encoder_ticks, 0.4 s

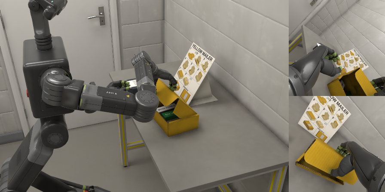R joints 74 18 -76 100 36 -87 69, 512 13 981, 7 1 -100, 99 12 7, 70, tips 15 3 124, 21 88 125, 4 88 125, -13 85 121, -27 84 109. L joints -16 17 -40 122 -90 -69 173, 366 165 947, 98 -19 5, -19 -98 -5, 24, tips 15 -27 125, 21 -67 126, 4 -66 125, -13 -67 121, -27 -68 110. Torso joints 323. Base. Camera 24 -1335 1802, 24 82 -51, 96 -29 -3
2893,2250,1183,3189,2463,1056,2837,70,15,3,124,21,88,125,4,88,125,-13,85,121,-27,84,109,1863,2241,1591,3437,1024,1264,4013,24,15,-27,125,21,-67,126,4,-66,125,-13,-67,121,-27,-68,110,323,0,0,2048

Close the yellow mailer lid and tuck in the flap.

2881,2257,1170,3211,2421,1065,2858,51,15,13,125,21,84,126,4,86,125,-13,85,121,-27,84,109,1863,2242,1591,3437,1025,1265,4012,24,15,-27,125,21,-67,126,4,-66,125,-13,-66,121,-28,-69,110,323,0,0,2048
